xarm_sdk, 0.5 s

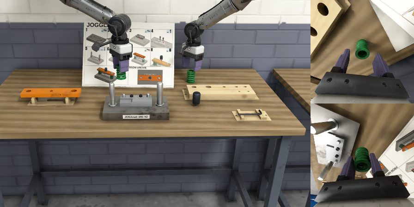R -110 4 148, -1 0 -100, -97 -26 1, 39. L -206 365 81, 0 -1 -100, -93 -36 0, 62. Base. Camera 1181 -300 636, -85 30 -44, 32 95 2
right.set_servo_cartesian([-109.6, 3.6, 147.6, 179.6, 0.0, -74.8])
right.set_gripper_position(357)
left.set_servo_cartesian([-206.2, 365.2, 80.9, 179.8, -0.2, -69.1])
left.set_gripper_position(557)
base.move(0.0, 0.0, 0.0)

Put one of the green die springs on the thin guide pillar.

right.set_servo_cartesian([-19.9, -50.2, 194.8, 179.6, -0.2, -74.8])
right.set_gripper_position(267)
left.set_servo_cartesian([-206.0, 365.4, 81.0, 179.8, -0.2, -69.2])
base.move(-0.1, -0.1, 0.0)
